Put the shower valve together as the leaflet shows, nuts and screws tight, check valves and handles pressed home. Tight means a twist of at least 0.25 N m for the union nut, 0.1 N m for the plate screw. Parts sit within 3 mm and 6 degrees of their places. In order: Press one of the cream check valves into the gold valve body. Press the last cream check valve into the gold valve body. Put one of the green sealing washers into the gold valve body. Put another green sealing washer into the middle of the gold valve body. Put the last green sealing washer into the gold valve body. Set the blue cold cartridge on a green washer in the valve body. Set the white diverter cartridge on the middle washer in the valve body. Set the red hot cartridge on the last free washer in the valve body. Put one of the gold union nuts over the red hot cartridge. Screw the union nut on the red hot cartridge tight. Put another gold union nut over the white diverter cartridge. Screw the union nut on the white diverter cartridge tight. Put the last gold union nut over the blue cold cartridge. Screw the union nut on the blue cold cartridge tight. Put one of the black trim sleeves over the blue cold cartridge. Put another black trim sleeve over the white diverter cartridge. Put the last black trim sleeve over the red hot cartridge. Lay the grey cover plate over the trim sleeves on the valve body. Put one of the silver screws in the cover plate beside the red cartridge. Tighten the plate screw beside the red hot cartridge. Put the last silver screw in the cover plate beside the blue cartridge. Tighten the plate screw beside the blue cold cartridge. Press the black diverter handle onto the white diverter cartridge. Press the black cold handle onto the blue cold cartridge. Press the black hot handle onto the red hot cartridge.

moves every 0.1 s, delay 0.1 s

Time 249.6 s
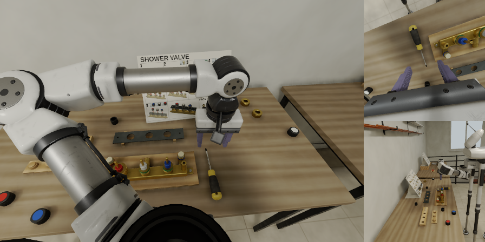C547 R525598317500600500400500500066e434542299 E494547

B499460500
B500462500
B500465500
B500468500
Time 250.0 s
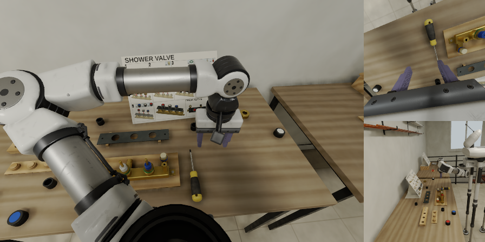C546 R528600320500600500400500500066e437544303 E494547

B499472500
B500476500
B500479500
B500483500
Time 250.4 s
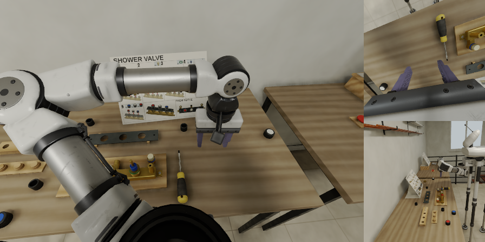C547 R524604318500600500400500500066e435548301 E494547

B500487500
B500491500
hold
hold
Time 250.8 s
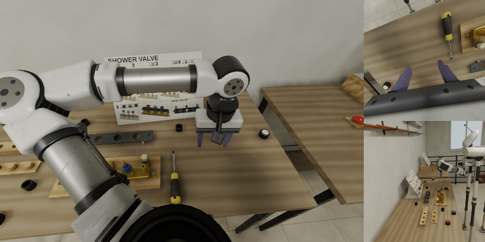C547 R523601321500600500400500500066e434545304 E494547

hold
hold
hold
R501500501
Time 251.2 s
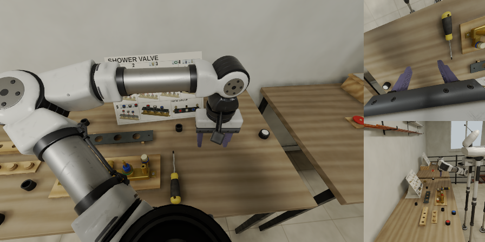C547 R523601321500600500400500500066e434545304 E494547

R504501508
R509503517500499500500
R516505528
R520506536500498500500
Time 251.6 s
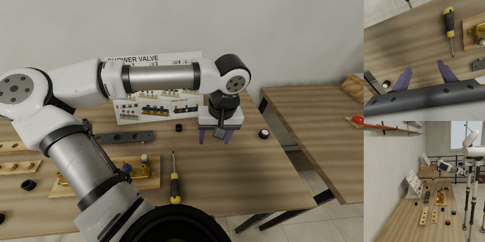C547 R526601325500600500400500499066e436545306 E494547

R523507541500498500500
R525507544500498500500
R525508546501498500500
R525508546501498500503
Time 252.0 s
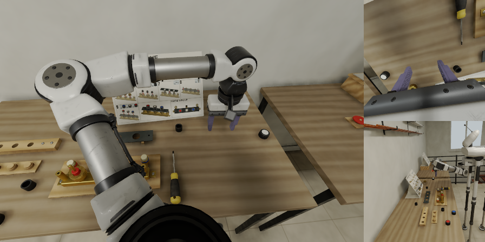C547 R535604342500600499400500497066e447546316 E494547

R524508546501498500500
R525507546501498499500
R525507547501498499500
R526507546501498500503
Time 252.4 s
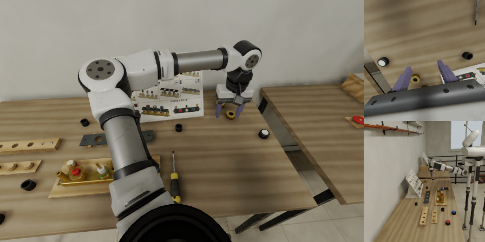C547 R545607360500600500400500494068e459549325 E494547

R525508547501498500496
R524508547501498500495
R517510549500498500500
R510512551500499500505
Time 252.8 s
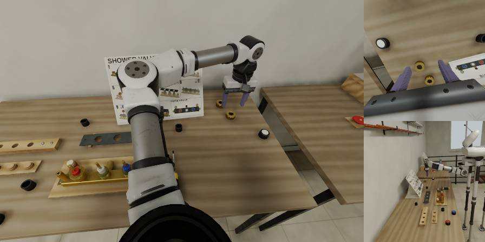C547 R555611379500600500400500491069e475553333 E494547

R502514552501499499500
R496516551
R493517550
R493519548
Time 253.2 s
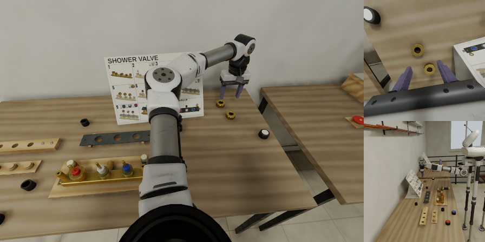C547 R555616399500600499401500490064e488560337 E494547

R494526537
R495532523
R497532511
R499526504
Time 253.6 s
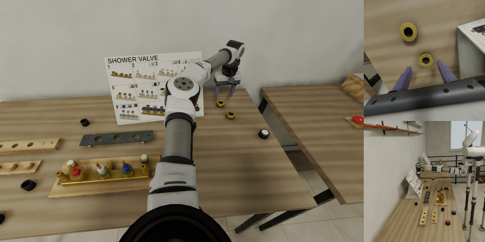C547 R553627412500600500401500490064e500568339 E494547

R501516501
R500509500
hold
hold
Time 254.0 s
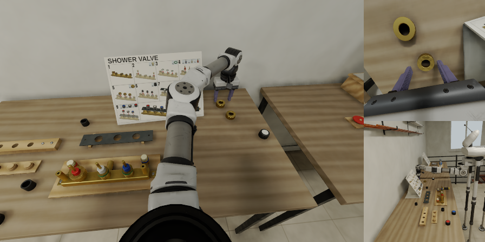C547 R553633413500600500400500490064e501572339 E494547

hold
R500503500500500500503
R499506499500500500496
R499510499
R498512499500500500492
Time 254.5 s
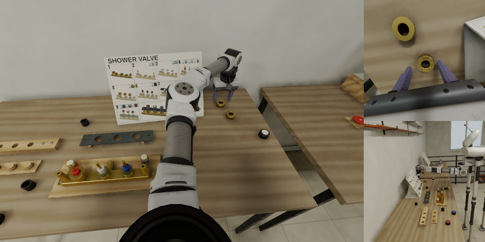C547 R553634413500600500400500490064e500572339 E494547

R499513499
R499511499
R500507499
R500503500
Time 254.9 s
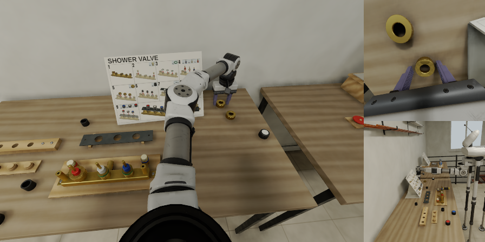C547 R552639412500600500400500490059e499574339 E494547

R500501500
R500500500500500500475
R500500500
hold
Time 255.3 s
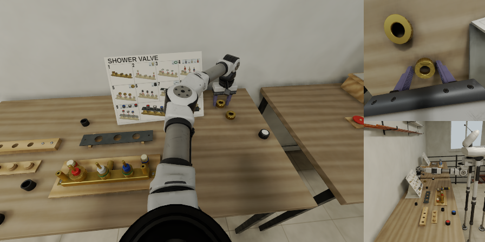C547 R552640412500600500400500490059e499575339 E494547

hold
hold
hold
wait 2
R500491499
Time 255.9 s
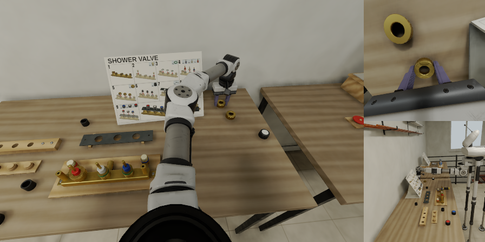C547 R552640412500600500400500490046e499575339 E494547

R500481499
R500466498
R499458495
R498454485
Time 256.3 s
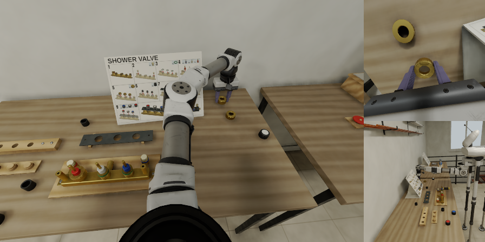C547 R553631411500600500400500490046e498571339 E494547

R497458473
R497465462
R496472456
R496476453e465477489
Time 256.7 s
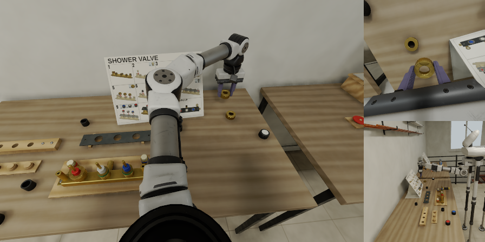C547 R551615400500600501400500490046e488561337 E494547

R495476452
R493477452
R489479453
R478484457499499500500
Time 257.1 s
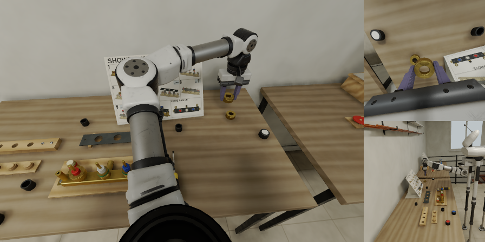C547 R549606381500600501400500490046e474552332 E494547

R467489463499497500500
R459495468499496500500
R456498472499497500500
R454500474499497500500
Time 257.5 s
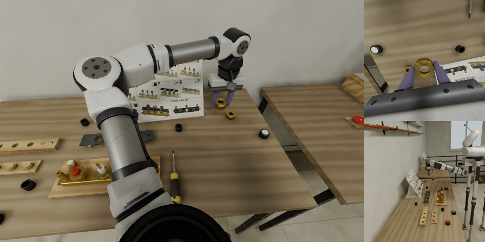C547 R536602367500600501401500486046e459547324 E494547

R453500475499496500500
R453499475499496500500
R453499474500496500500
R453499474500497500500e463499460
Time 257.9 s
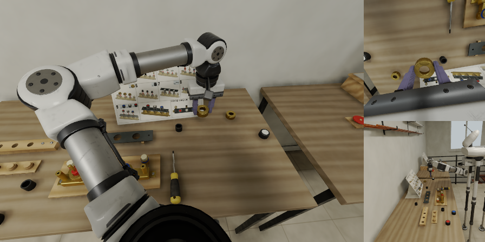C547 R517602357500600500402500482046e441547312 E494547

R453500473499497500500e465500457
R453500474499497500500
R454500474500496500500
R454500474500496500500
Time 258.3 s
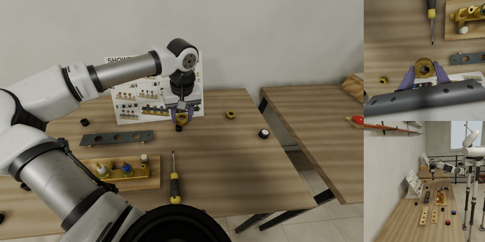C547 R498602346500600501403500477046e427547295 E494547

R454500474499496500500
R453500474499497501500
R453500474499497501500
R454500474500496500500
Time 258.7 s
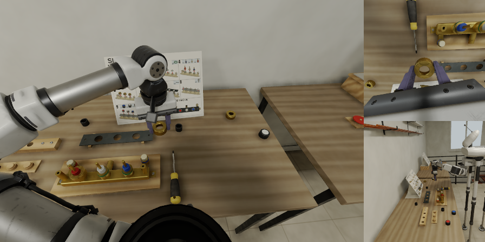C547 R479602335500600500404500473046e416551275 E494547

R455500475500496500500e488509447
R454500475500496500500
R454500474499497501500
R453500473499497500500
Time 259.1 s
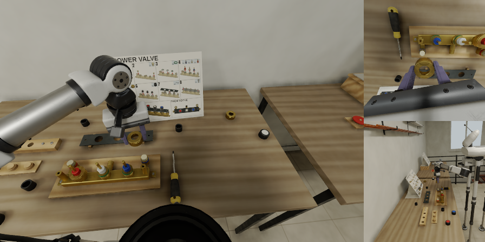C546 R462599330500600501405501467046e409552257 E494547

R453499474500496500500
R453500474500496500500e507501450
R456504476500497501500e511492454
R467516482500498501500e508498466
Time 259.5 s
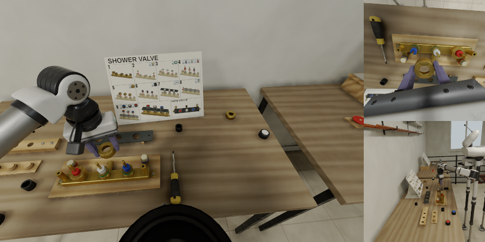C546 R440600318501600500407501462046e410557236 E494547

R479527489500498501500
R491531495
R497526498
R500515500
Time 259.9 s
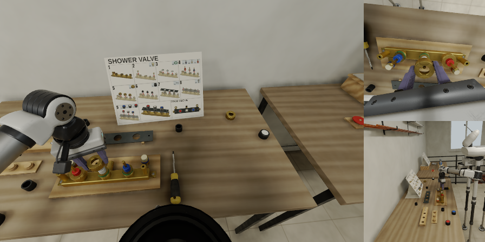C546 R433610314500600500408500460046e412559226 E494547

R500508500
hold
hold
hold
